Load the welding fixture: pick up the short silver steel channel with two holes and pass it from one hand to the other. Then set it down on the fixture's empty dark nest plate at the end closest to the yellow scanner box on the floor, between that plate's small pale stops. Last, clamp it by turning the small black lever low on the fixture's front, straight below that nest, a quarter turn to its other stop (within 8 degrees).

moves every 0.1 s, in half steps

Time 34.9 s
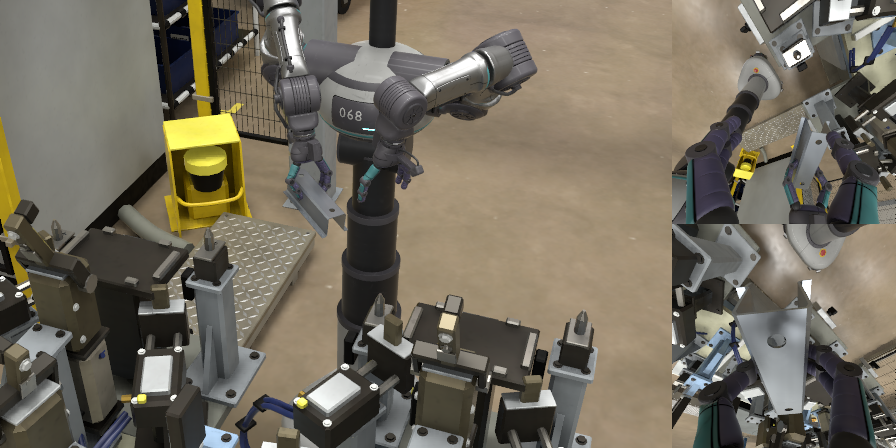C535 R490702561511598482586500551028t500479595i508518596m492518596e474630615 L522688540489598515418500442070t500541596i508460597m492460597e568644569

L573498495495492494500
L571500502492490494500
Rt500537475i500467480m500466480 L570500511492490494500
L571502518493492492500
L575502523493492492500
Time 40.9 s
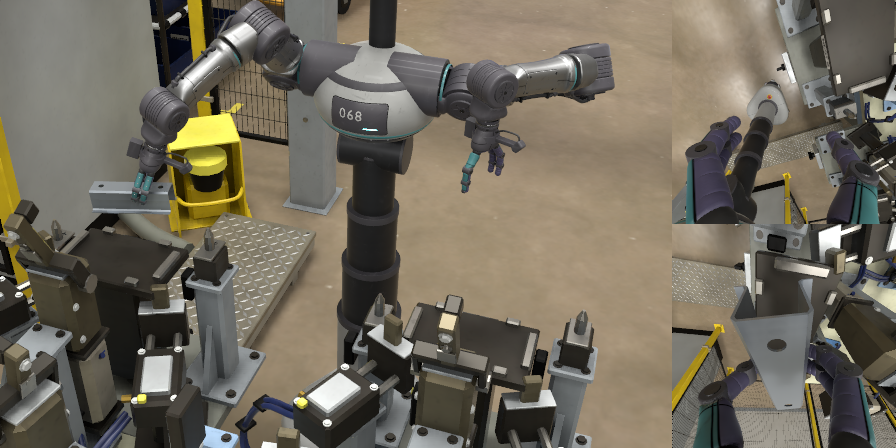C535 R416705562467594503488499401028t500479595i508518596m492518596e467645599 L561690553500600500430500429070t500541596i508460597m492460597e607655584

R461544491500528500500
R465548490500524500500
R471544491500520500500
R481534493500516500500
R486522496498512501500
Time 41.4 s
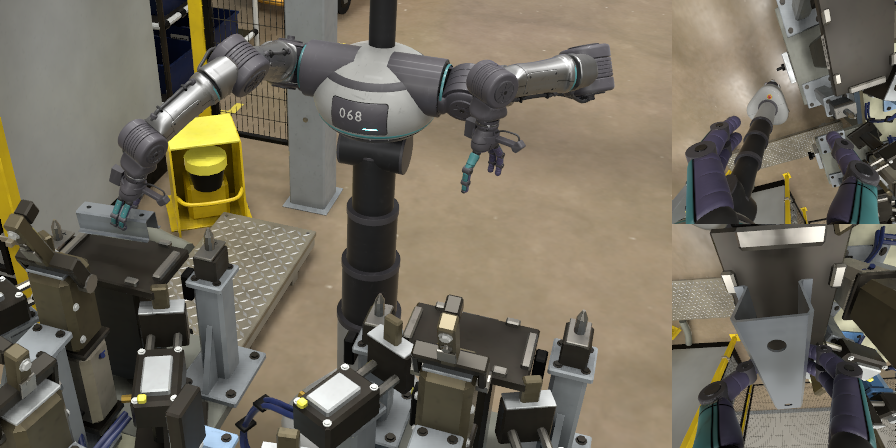C535 R408717560469594510468500405028t500479595i508518596m492518596e458658594 L561690553500600500430500429070t500541596i508460597m492460597e607655584

R493510498
hold
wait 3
Rt500537477m500466479
R501502502
R501508502501500502500
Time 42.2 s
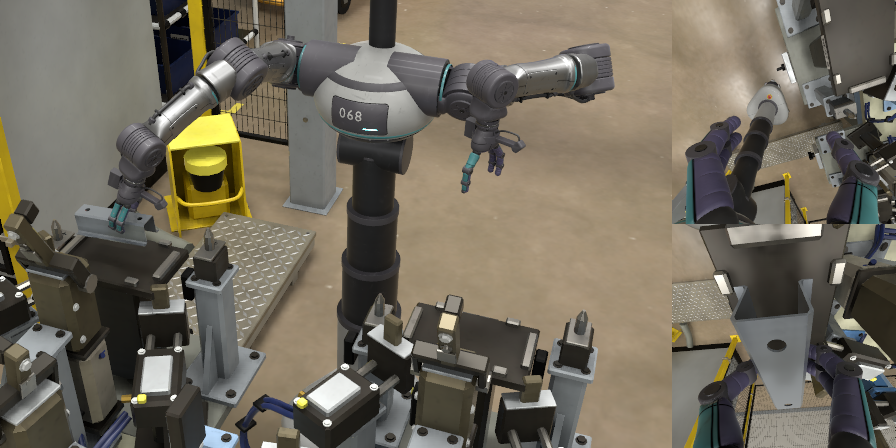C535 R407718560468594510467499406028t500478595i508518596m492518596e457660594 L561690553500600500430500429070t500541596i508460597m492460597e607655584

R501510502
R502510499501500502500
R502510499
R501508502500500503500
R501508502500500503500
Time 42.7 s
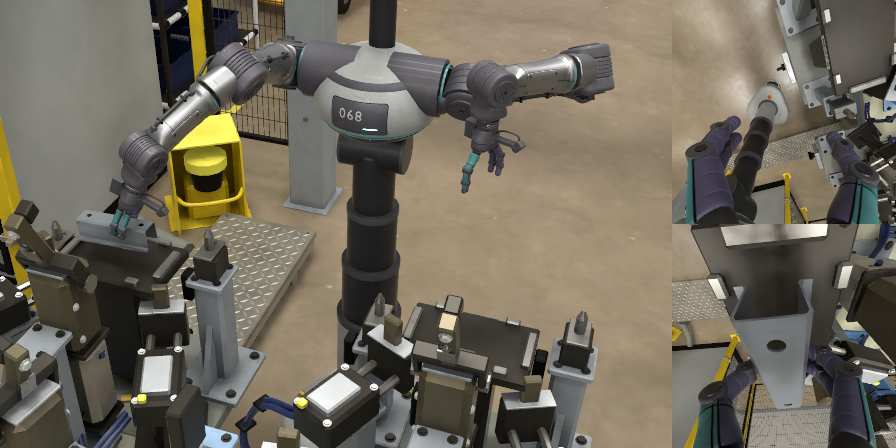C535 R407721560467594511467499406028t500478595i508518596m492518596e458662593 L561690553500600500430500429070t500541596i508460597m492460597e607655584

R502508499
R500510500503500503500
R501510502
R501508502500500503500
R501508502500500503500
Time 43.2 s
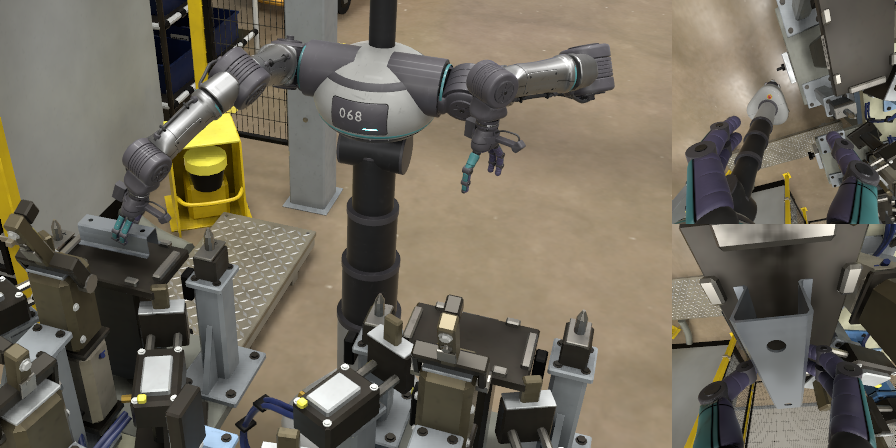C535 R407724560465593511467499406028t500478595i508518596m492518596e458664592 L561690553500600500430500429070t500541596i508460597m492460597e607655584

R501510502
R500510500
R500508500
R500508500
R500508500
